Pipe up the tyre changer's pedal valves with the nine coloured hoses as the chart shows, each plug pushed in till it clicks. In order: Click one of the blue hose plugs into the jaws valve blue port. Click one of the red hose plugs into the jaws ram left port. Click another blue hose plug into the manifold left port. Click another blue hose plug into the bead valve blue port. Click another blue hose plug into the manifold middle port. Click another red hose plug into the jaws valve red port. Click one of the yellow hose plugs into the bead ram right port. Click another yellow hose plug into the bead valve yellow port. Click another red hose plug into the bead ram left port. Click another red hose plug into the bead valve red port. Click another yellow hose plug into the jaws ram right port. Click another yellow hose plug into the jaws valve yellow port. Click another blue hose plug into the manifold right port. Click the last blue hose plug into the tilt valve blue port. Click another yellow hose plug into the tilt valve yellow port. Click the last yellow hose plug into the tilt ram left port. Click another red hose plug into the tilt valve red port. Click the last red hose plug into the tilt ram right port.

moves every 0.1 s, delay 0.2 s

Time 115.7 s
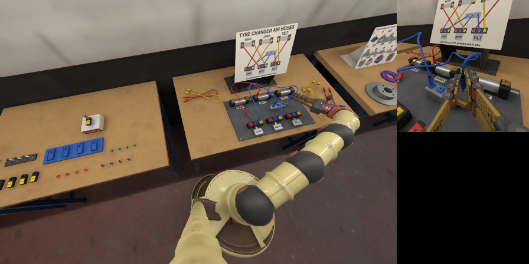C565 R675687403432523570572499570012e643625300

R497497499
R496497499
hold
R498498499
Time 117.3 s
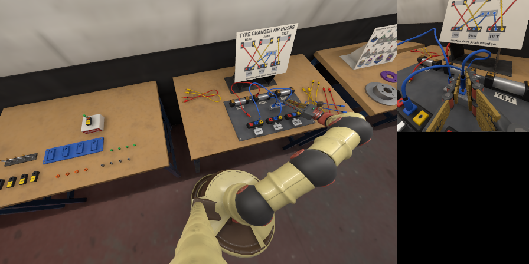C565 R659689395433523571572497569012e639607298

R495499502
hold
hold
hold
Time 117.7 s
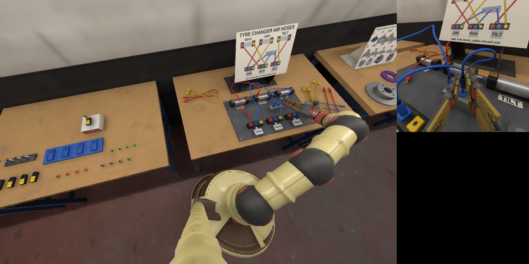C565 R656691397432523570572497570012e638608299

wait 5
R499500499
R499502498
R499503498
R499502499
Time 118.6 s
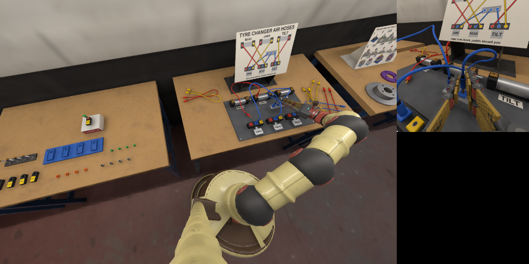C565 R656691397433523570572497570012e638608300

R499501499
R499501499
R499500499
hold
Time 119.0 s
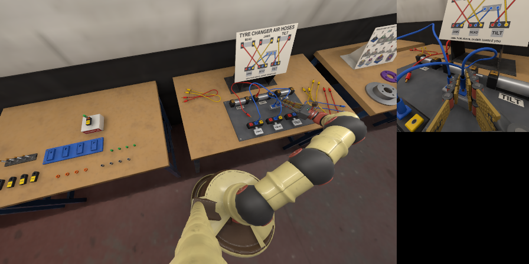C565 R656693397432522570572497570012e638609300

hold
R499503499
R499508499
R499511499
R499511499
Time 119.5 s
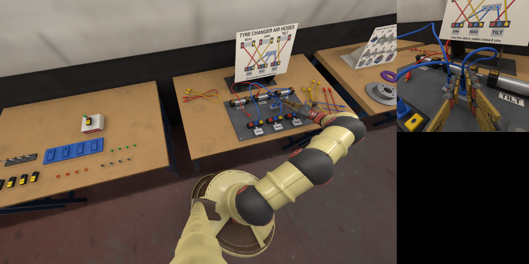C565 R656693397432522570572497570012e638610300

R498510500
hold
hold
R499503499
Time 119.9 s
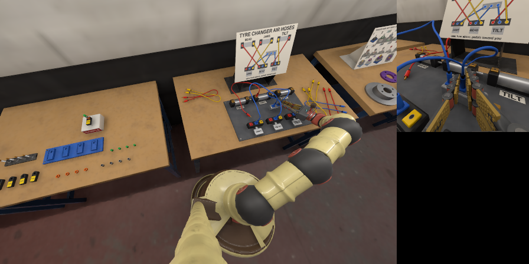C565 R657696397432521570571497570012e639613301

R499499499
R499498499
R499497499
hold
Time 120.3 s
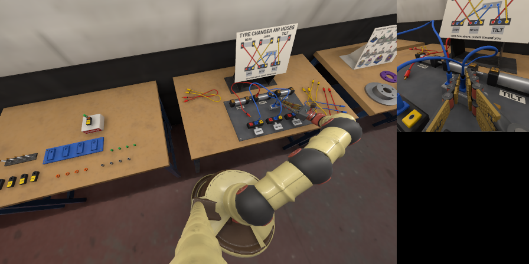C565 R657696398432522570571497570012e639613301

hold
hold
R499498499500500500514
R499498499500500500509
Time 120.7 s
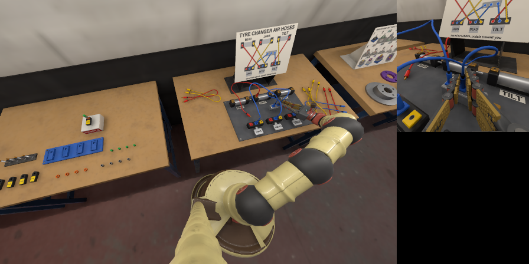C565 R656696397432523570572498570012e638612300

hold
hold
hold
hold
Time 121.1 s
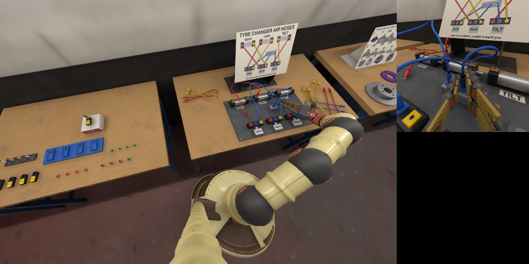C565 R656696397432522570572498570015e638612300

R499498498
R503497494
R508493490
R511480485500502500500
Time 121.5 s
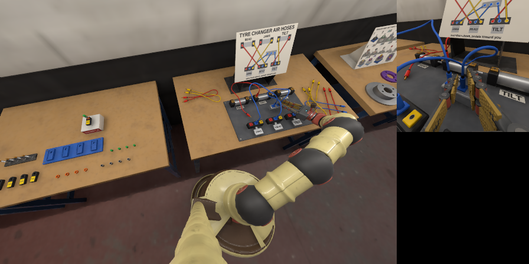C565 R656696396432523570572498570021e638612300

R511465483499505501504
R506445483496509504500
R500433484492512508500
R495427487489517513500
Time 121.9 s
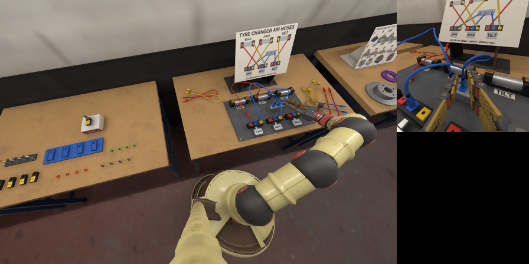C565 R660687391436522573575499566021e639605296

R490430490487520517500
R485432493486523522500
R481433496485526526500
R477438497485528529500
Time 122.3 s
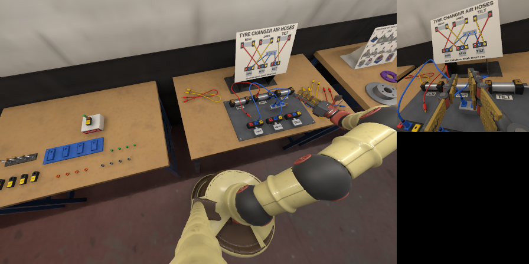C565 R659659387451524584587524543025e629576287

R473443498486529531500
R470455498487529534500
R469467499488528537500
R468480499490528538500
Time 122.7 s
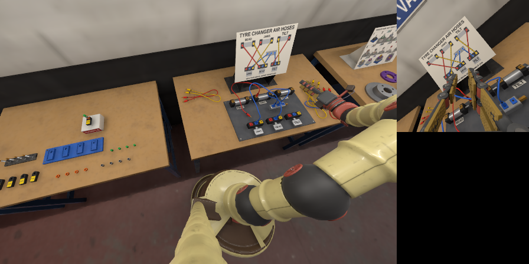C565 R652638386474526593581559506025e607549276

R467489499491528539500
R465496498492527540500
R463498497493527540500
R462499498495527540500
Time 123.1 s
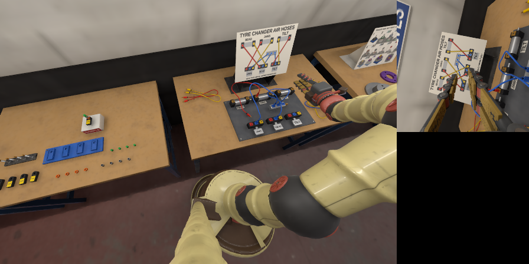C565 R638629386499534594527591468025e586535268

R461498498496528541500
R461499498497528541500
R462498498498528541500
R462499497498529540500
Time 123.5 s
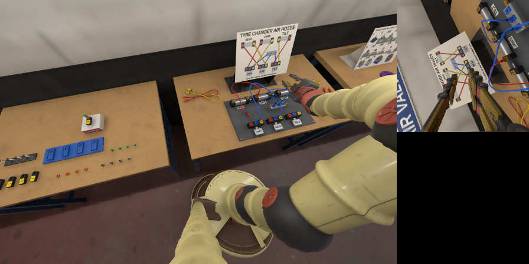C565 R624629385513544589461585464025e571529262

R462499498499529540500
R463499498500530540500
R464500498500530539500
R470500498499526533500
